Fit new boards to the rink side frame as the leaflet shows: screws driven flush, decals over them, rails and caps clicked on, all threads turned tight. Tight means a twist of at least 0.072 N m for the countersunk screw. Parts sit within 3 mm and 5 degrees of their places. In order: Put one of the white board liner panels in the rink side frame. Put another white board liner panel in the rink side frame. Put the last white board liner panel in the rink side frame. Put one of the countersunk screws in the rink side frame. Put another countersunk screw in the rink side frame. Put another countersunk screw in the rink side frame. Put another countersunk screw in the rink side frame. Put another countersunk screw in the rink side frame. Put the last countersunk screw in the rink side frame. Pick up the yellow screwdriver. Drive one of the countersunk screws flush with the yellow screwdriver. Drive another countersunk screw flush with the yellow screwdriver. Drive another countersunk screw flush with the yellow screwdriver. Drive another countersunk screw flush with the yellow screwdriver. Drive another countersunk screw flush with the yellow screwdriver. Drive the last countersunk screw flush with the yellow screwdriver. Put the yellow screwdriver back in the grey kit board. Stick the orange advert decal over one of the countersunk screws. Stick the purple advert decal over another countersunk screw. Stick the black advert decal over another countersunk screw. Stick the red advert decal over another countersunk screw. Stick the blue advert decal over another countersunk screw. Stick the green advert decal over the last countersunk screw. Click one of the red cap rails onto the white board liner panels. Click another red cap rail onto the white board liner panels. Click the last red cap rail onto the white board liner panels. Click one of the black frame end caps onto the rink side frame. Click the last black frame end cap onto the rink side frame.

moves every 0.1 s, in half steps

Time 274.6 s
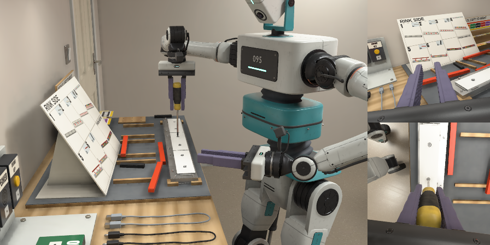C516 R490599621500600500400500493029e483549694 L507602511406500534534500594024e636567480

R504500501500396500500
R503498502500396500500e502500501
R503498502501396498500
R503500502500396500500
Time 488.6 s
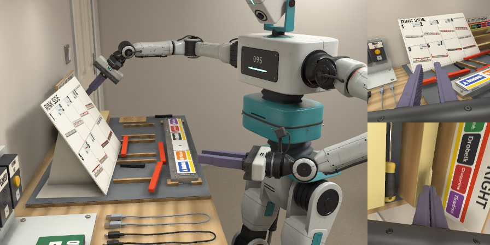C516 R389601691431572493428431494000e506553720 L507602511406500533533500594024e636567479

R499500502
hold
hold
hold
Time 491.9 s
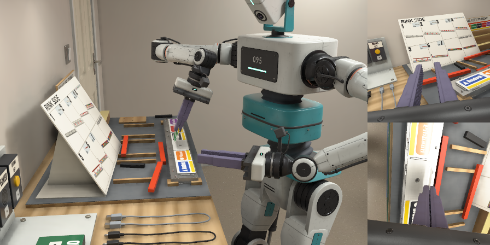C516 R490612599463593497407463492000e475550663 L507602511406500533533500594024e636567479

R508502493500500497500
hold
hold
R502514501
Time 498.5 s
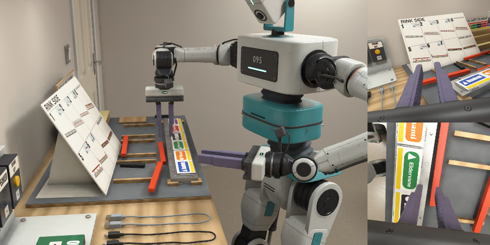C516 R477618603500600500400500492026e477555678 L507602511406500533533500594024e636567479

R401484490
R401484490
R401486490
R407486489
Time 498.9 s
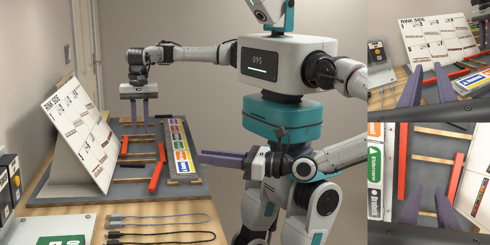C516 R455615601501600500400501492026e476554673 L507602511406500533533500594024e636567479

R425488490
R448492494
R472496497
hold
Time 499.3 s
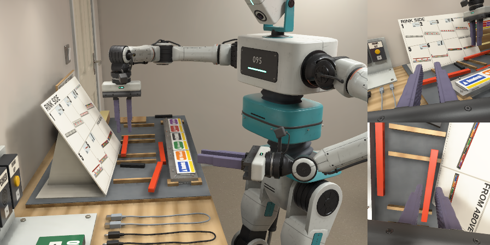C516 R443613600501600500400501492026e475553668 L507602511406500533533500594024e636567479

hold
hold
R498526499
R498552499
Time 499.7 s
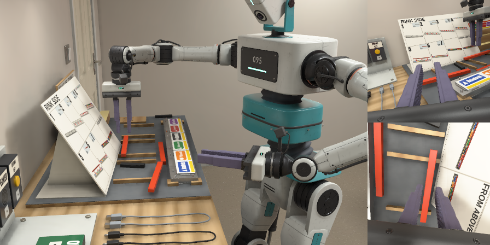C516 R443615600500600500400500492026e475554668 L507602511406500533533500594024e636567479

R500554500
R501540498500498500500
R500532500
R500528500500500500500
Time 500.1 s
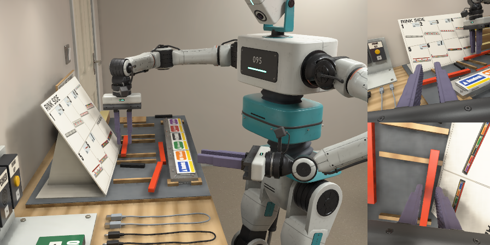C516 R443624600500600500400500491026e475558668 L507602511406500533533500594024e636567479

R500518500
hold
hold
R500500500500500500474
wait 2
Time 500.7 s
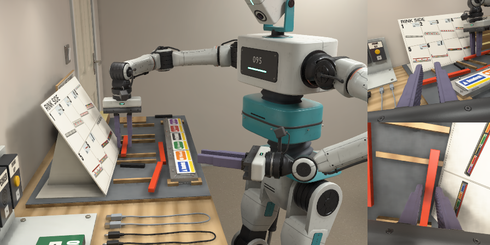C516 R443627600500600500400500491026e475559668 L507602511406500533533500594024e636567479

hold
hold
hold
R500496500
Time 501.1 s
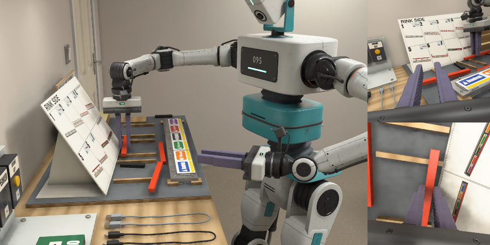C516 R443627600500600500400500491016e475559667 L507602511406500533533500594024e636567479

R500484500
R500470500
R500466500
R500472500
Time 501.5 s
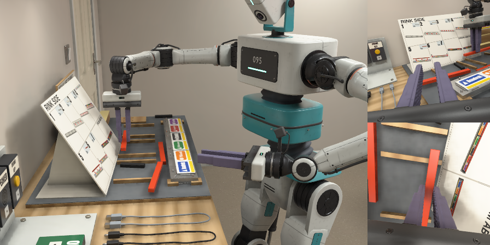C516 R443621600500600500400500491016e475557668 L507602511406500533533500594024e636567479

R500484500
hold
hold
hold
R515496523
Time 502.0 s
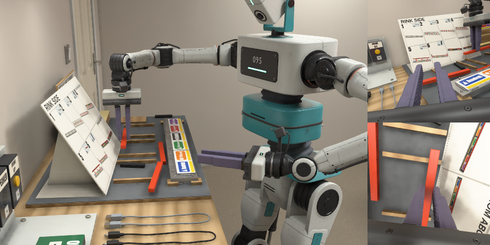C516 R443620600500600500400500491016e475556668 L507602511406500533533500594024e636567479

R532490548
R544484569
R549482578
R553484581e529488586
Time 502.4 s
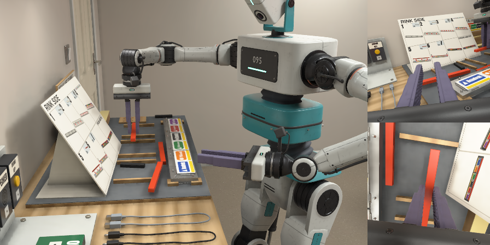C516 R451617613499600500400499491016e479555683 L507602511406500533533500594024e636567479

R554488582
R554494582
R553502583
R553510583
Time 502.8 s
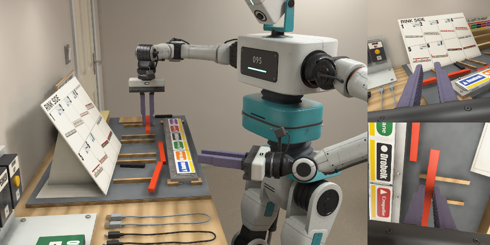C516 R462615628499600500400499491016e488554702 L507602511406500533533500594024e636567479

R553514581
R551518579
R549520575
R540516561
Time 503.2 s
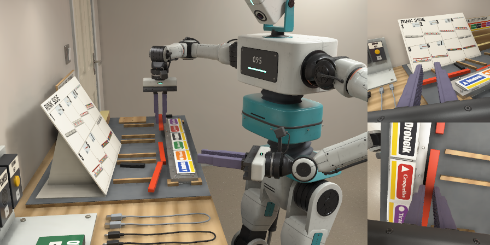C516 R474619648499600500400499491016e503555718 L507602511406500533533500594024e636567479

R528510543
R515506523
hold
hold
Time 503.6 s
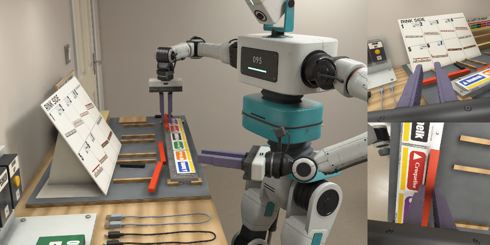C516 R478621654500600500400500491016e509554723 L507602511406500533533500594024e636567479

hold
R500510500
R500520500
R500522500
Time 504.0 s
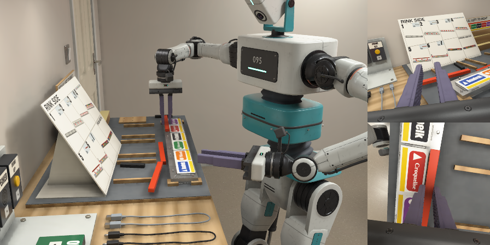C516 R478623654500600500400500491016e509555722 L507602511406500533533500594024e636567479

R498516499
R501508498
hold
R500502500
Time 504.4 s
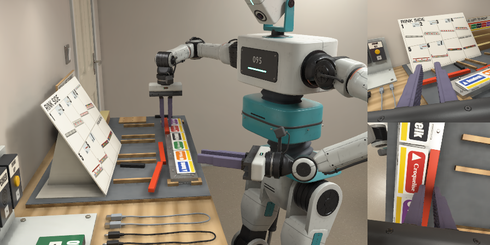C516 R478625654500600500400500491016e509555722 L507602511406500533533500594024e636567479

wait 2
R500506500
R498510499
R498514499
R498518499
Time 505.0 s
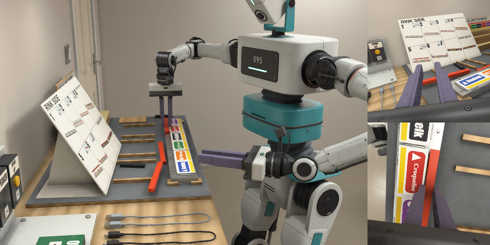C516 R478625654500600500400500491016e509555722 L507602511406499533533500594024e636567479

hold
hold
R500508500
R500498500
hold
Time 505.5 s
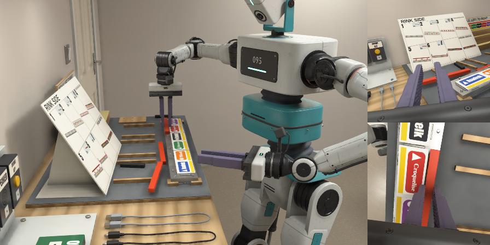C516 R478625654500600500400500491016e509555722 L507602511406500533533500594024e636567479

R500496500
hold
hold
R498498499
R498500499
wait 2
R500502500500500500514
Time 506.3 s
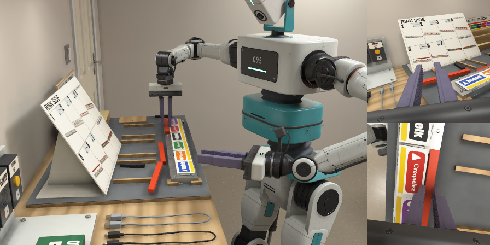C516 R478625654500600500400500491016e509555722 L507602511406500533533500594024e636567479

R500502500500500500510
hold
hold
R500490490
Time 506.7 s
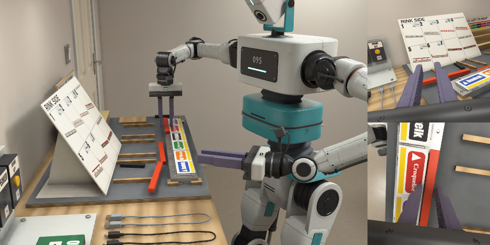C516 R478625654500600500400500491026e509555722 L507602511406500533533500594024e636567479

R498474476
R498468452498502499500
R498476422e438498450 Le500500500
R498484402497502500500e423496429
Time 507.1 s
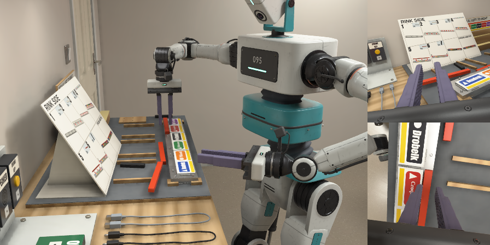C516 R478620644500600499400500492026e500555715 L507602511406500533533500594024e636567479

R497486396497502500500
R497486399496504499500
R497486399
R498486397496502499500
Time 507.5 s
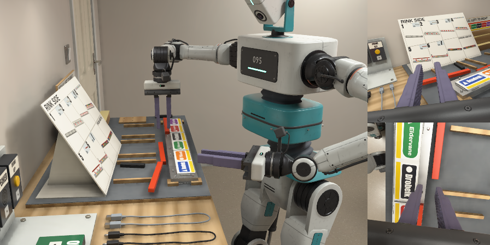C516 R477616618501600497400501494026e485555697 L507602511406500533533500594024e636567479

R497486396494502501500
R496486398494502501500
R497488399
R497492399497502500500e478490407
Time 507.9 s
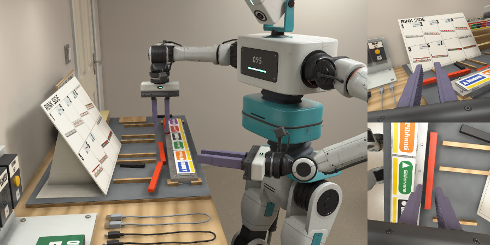C516 R476614599501600495400501496026e477554677 L507602511406500533533500594024e636567479

R497494396494504501500
R497494396
R496498398494502501500
R496500398494502501500
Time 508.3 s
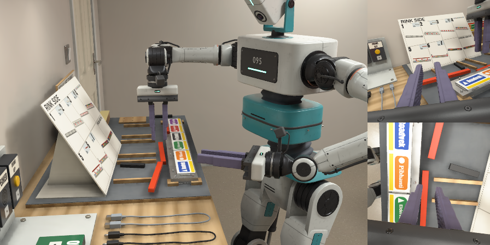C516 R476613573501600492400501498026e474553656 L507602511406500533533500594024e636567479

R496500398496502499500
R497500396496502499500
R497500396494502501500
R496500398
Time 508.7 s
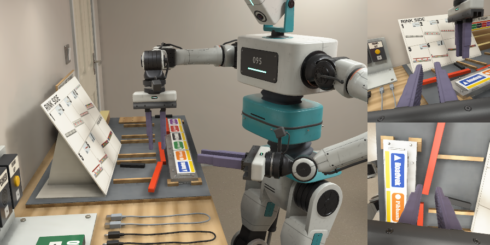C516 R475613551502600490400502500026e478553635 L507602511406500533533500594024e636567479

R494500399496502502500
R495500412496504502500
R494500434
R495500459496500502500
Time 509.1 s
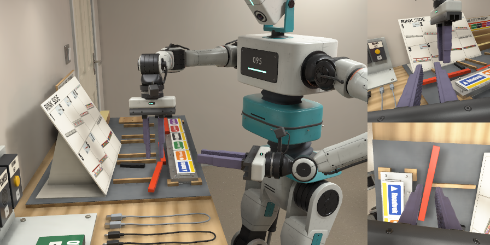C516 R475613534502599489400502501026e487552616 L507602511406500533533500594024e636567479

R497500483
hold
hold
hold
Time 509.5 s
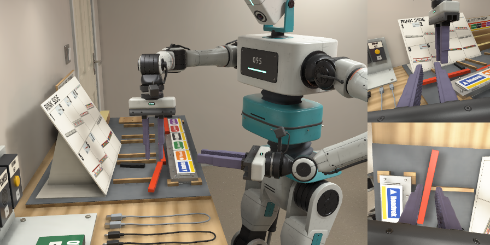C516 R475612533501599488400501501026e488552615 L507602511406500533533500594024e636567479

R500516497506504499500
R500530493512508501500
R500538490516508502500
R500538490514506501500
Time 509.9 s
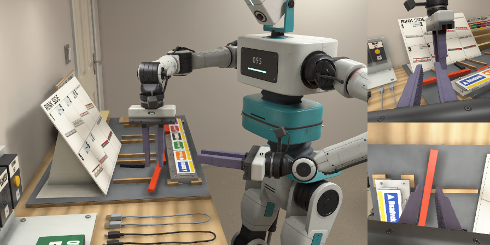C516 R475619531501600497400501506026e493553608 L507602511406500533533500594024e636567479

R501536496509504501500
R501532498503502502500
R498528499
R500524500
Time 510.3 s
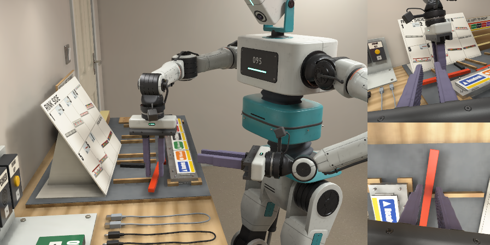C516 R475625531500600500400500507026e497556603 L507602511406500533533500594024e636567479

R500514500
hold
hold
R500500500500500500474
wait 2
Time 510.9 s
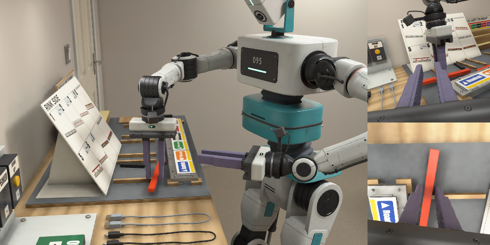C516 R475627531500600500400500507026e497557603 L507602511406500533533500594024e636567479

hold
hold
hold
R500496500
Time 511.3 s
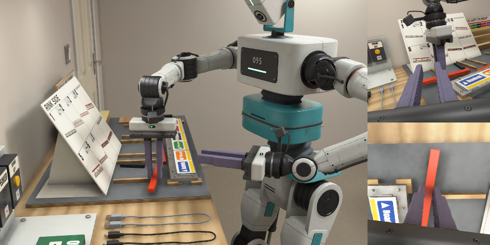C516 R475627531500600500400500507016e497557603 L507602511406500533533500594024e636567479

R500484500
R501470498
R501466498
R502472501
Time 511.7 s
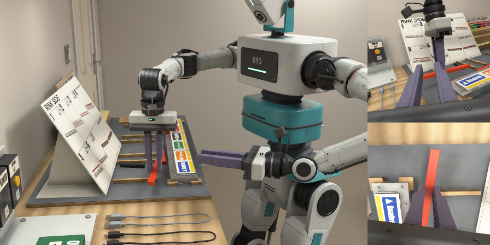C516 R475621531500600499400500507016e497555603 L507602511406500533533500594024e636567479

R500484500
hold
hold
hold
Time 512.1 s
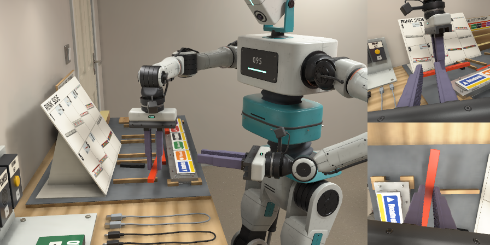C516 R475620531500600499400500507016e497554603 L507602511406500533533500594024e636567479

R509492519500496500500
R518484540500492500500
R526484559500490500500
R534490569501488498500
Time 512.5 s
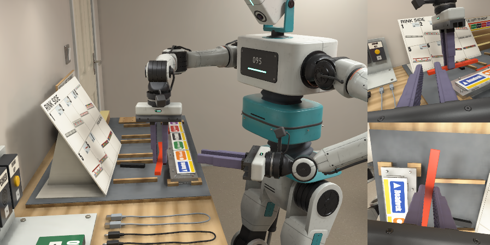C516 R479617540499600499400499501016e488553613 L507602511406500533533500594024e636567479

R536502573501486498500
R534512569502486497500
R527518554502490497500
R517518537503494500500
